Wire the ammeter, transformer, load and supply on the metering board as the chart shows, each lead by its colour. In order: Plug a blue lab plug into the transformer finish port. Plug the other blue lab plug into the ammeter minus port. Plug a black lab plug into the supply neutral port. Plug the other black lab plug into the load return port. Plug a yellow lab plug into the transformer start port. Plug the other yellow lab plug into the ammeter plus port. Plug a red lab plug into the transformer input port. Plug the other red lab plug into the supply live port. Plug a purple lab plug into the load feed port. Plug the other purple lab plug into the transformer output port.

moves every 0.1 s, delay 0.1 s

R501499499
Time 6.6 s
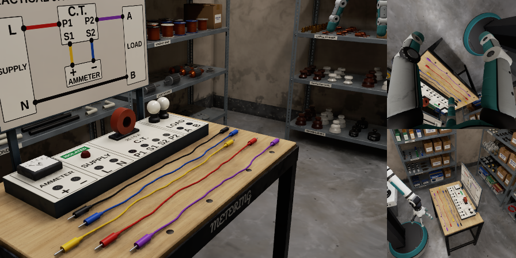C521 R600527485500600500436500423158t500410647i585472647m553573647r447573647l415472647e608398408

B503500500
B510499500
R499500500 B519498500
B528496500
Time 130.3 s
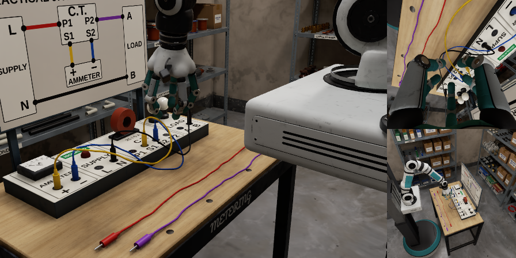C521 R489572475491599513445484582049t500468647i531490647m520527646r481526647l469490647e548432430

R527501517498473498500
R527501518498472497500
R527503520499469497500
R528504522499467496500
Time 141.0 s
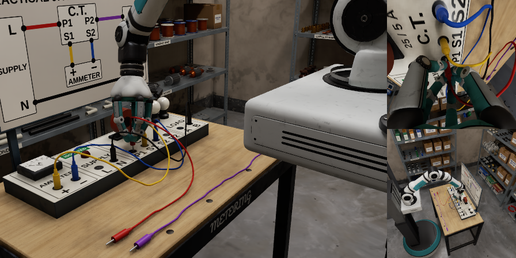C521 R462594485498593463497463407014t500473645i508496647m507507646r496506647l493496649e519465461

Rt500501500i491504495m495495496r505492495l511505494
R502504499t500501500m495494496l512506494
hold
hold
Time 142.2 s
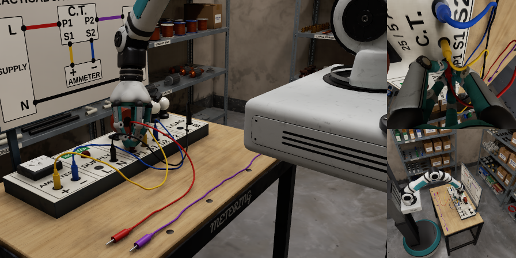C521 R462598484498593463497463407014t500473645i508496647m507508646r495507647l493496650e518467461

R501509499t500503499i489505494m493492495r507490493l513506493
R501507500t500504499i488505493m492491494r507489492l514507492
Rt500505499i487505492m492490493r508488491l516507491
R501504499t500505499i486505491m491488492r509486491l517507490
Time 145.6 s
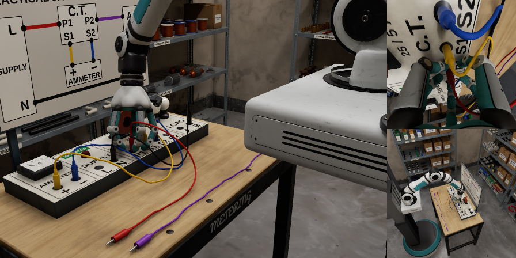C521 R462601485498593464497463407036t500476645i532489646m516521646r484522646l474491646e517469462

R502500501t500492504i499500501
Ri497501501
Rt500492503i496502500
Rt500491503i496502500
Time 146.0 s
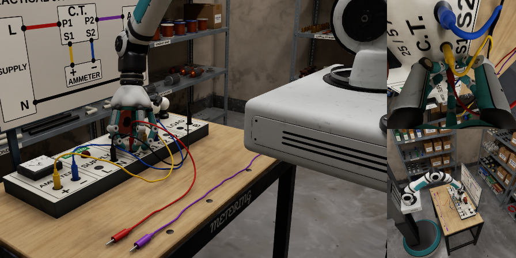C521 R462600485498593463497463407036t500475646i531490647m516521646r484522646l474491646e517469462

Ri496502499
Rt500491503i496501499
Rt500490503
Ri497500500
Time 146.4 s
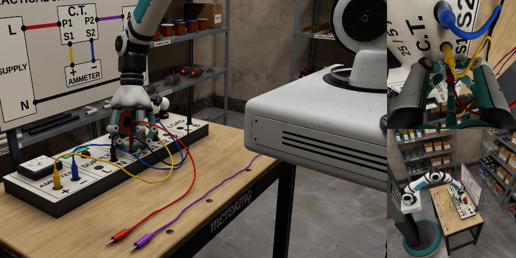C521 R462600485498593463497463407037t500475646i527492646m516521646r484522646l474491646e517469462

hold
R502502501t500490503
Rt500489504
hold
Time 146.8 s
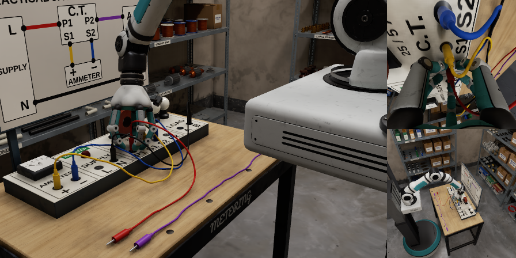C521 R462600485498593463497463407037t500474646i525492646m516522646r484522646l474491646e517469462

hold
Ri500499500
Rt500488504
hold
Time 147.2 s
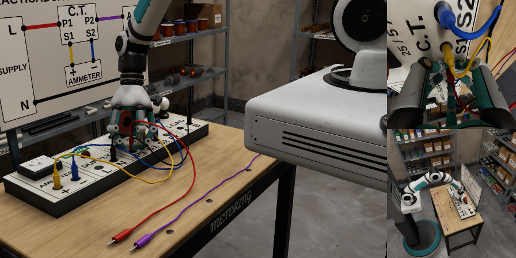C521 R462600485498593463497463407037t500474646i525492647m516522646r484522646l474491646e517469462

hold
R502499501i500499500
R502495501t500487504i501499500
R502489501
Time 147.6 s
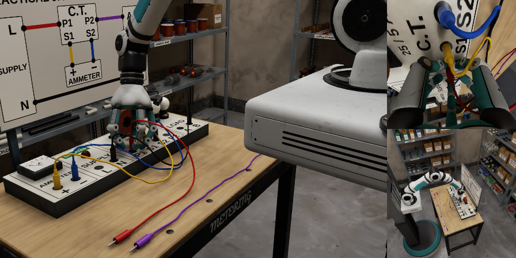C521 R462599485498593463497463407039t500470648i525491647m516522646r484522646l474491646e517468462

R501484500501500500500t500494502
R501482500510500500500t500505499
R502483499519500499500t500510497
R502486498520500498500t500509497i500501500
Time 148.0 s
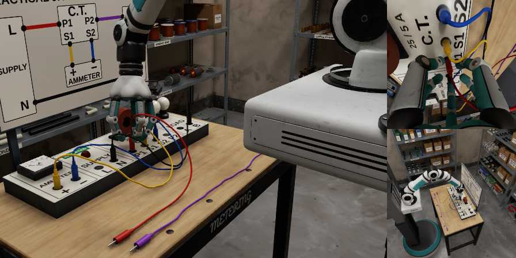C521 R462592486498597477497477403041t500468649i526491647m516521646r484522646l474491646e520459456

R501490500518500498500
R501494502514500499500
R501497503510500500500t500503499i498501500m499499500r501499500l501501500
R501498503t500506499i495501500m497496500r503497500l504502500
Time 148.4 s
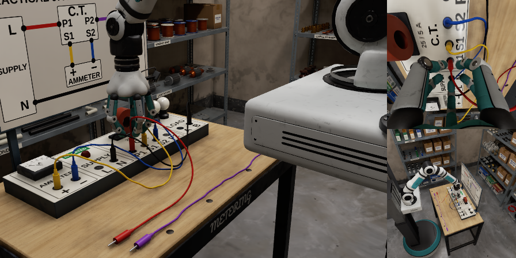C521 R462590486500600497496497400038t500472647i526492647m516522646r484522646l474491646e521454449

Rt500505500i495501500
Rt500504500i495501500m497496500r503496500l504501500
Rt500504500i495502500m497496500r503496500l504501500
Rt500505500i495502500m497496500r503496500l504501500
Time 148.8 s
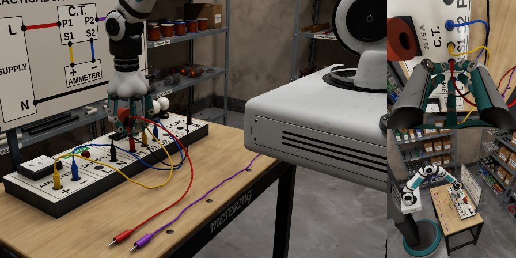C521 R462590487500600500496500400028t500478646i521493647m513517647r487518647l478493646e521453448

Rt500504500i495502500m497496500r503496500l504501500
Rt500505500i495502500m497496500r503496500l505502500
Rt500505500i495502500m497496500r503496500l505502500
Rt500505500i494502500m497495500r503496500l505502500
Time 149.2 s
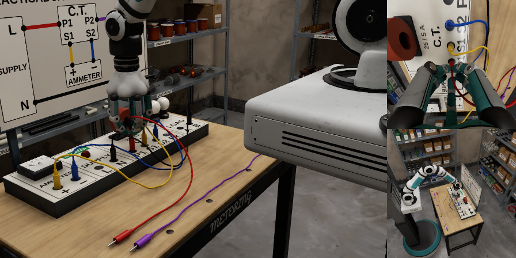C521 R462590487500600500496500400016t500484647i515495647m510513647r490514647l483494647e521453448

Rt500505500i494502500m496495500r503496500l505502500
Rt500505500i494502499m496495499r503495500l505502500
Rt500505500i492502501m496494500r503495500l505502500
Rt500506499i492503500m495493501r504495499l506502499
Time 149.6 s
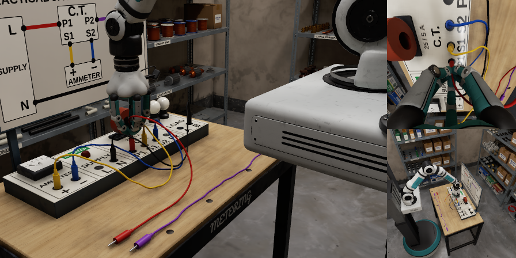C521 R462590487500600500496500400007t500489647i511497648m506509648r493510648l487496647e521453448

Rt500507499i490503499m495492500r506493501l507502500
Rt500508499i490503497m494491497r506492500l509503501
Rt500509499i490503496r507491497l510503499
Rt500510498l511503497
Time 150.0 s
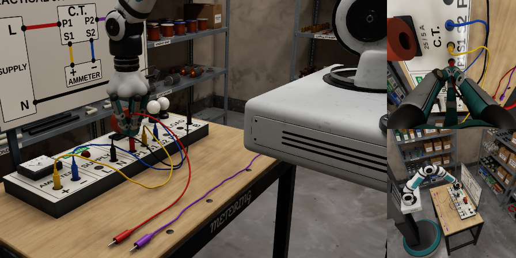C521 R462590487500600500496500400004t500491650i509498652m506508652r494508652l489497652e521453448

Rt500512495i487504494m492489494r509488494l515505493
Rt500521487i473508484m483476484r517476484l528508484
Rt500529480i461512472m476465471r525466471l540511472
Rt500532478i458513468m474463468r526464468l542513468
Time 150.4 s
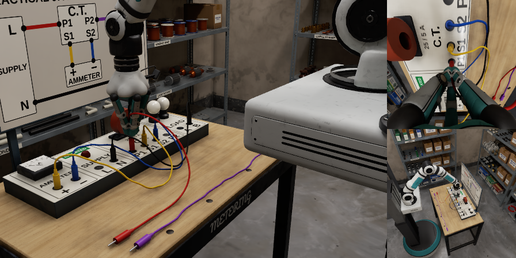C521 R462590487500600500496500400001t500492650i508498651m505508651r495507651l492497651e521453448

Rt500532478m474464468
R501500500
R501503500
R501506500t500530480i461512472m476467472r524467472l539513472
R502508500t500526484i467511478m480472478r521472478l533511478
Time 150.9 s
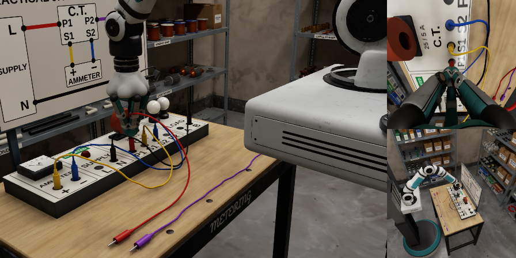C521 R462590487499600500496500400000t500492650i508498651m504507651r495506651l492497651e521453448

R502511499t500521488i473509484m484477484r517477484l527509484
R502512499t500517491i480506489m489483489r512483489l520507489
R502511500t500513493i486505493m492487493r509487493l515505493
R502510499
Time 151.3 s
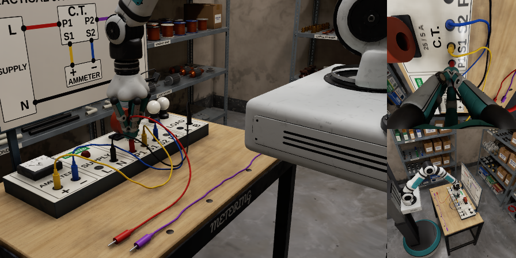C521 R462592487499600500496500400001t500492650i507498650m504508651r495507651l491498651e520455449

hold
R501510499500500499500
hold
hold
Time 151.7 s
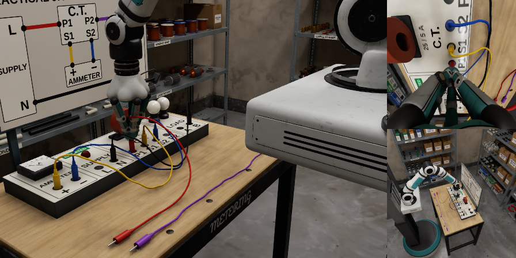C521 R462592487500600500496500400001t500493650i507498651m504508651r495508652l491498651e520455449

R502506499
R502504499t500512494i486504493
R501504499t500505496i493502496m496491496r505492495l509502496
Rt500493497i506497498m504502497r497503497l496497497
Rt500485497i514495498m510511497r492511497l487495497
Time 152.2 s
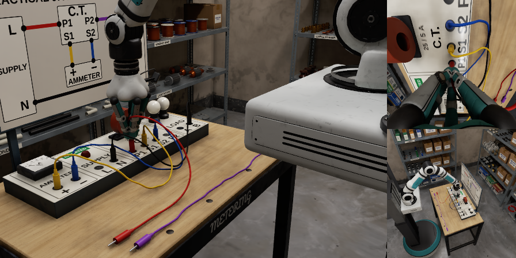C521 R462592487500600500496500400002t500492650i508498651m504508651r495508652l491498651e520455449

Rt500484498i516494495m510511494r493510495l486495494
Ri518494496m510513496r491512497l485495496
Ri508497499m505507499r495506499l492497499
R502498500t500499500m502503501
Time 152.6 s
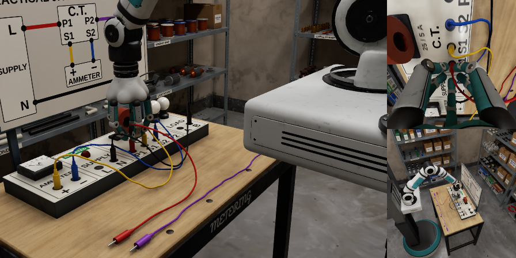C521 R462593487500600500496500400030t500476647i523492646m514519645r487518646l478493645e520455449

Ri499500501
R502498500l500500501
hold
R501498500
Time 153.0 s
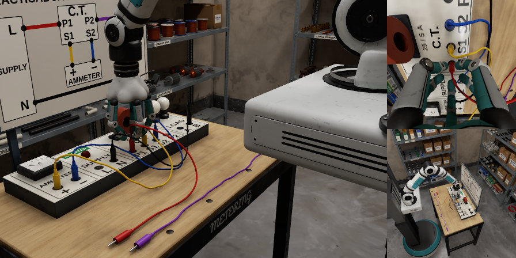C521 R462593487500600500496500400033t500475647i524492647m515520646r485520646l476492646e520455449

hold
hold
hold
R502496500
R502492500
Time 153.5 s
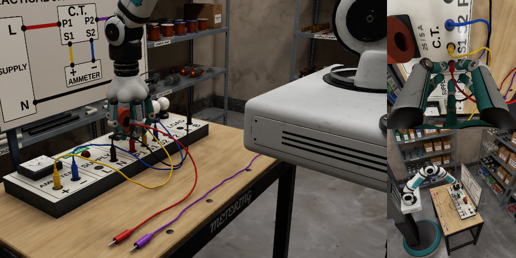C521 R462592487500600500496500400033t500475647i524492647m515520646r485520646l476492647e520455449

R501482500
R501471499t500499500i501500500m501501500r499501500l499500500
R503457493500503500500t500495500i505499500m503504500r497504500l495499500
R504449486500508500500t500492500i507498500m504506500r496506500l493498500
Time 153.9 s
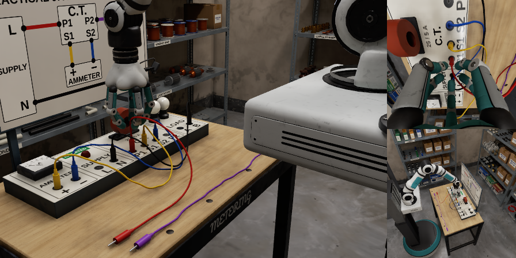C521 R462582487500600500496500400035t500475647i524492647m515520646r485520646l476492647e523451447

R506459476500520500500
R507477470500533500500
R507490470500539499500
R507496472500540499500
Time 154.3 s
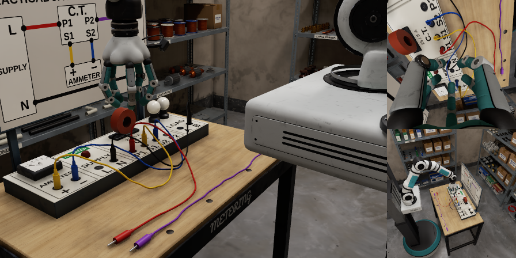C521 R465567474500600501452501412048t500467647i530490647m519526647r481526646l470490647e533439436

R507499472500540500500
R507499472500540500500
R507499473500540499500
R507499473500540499500
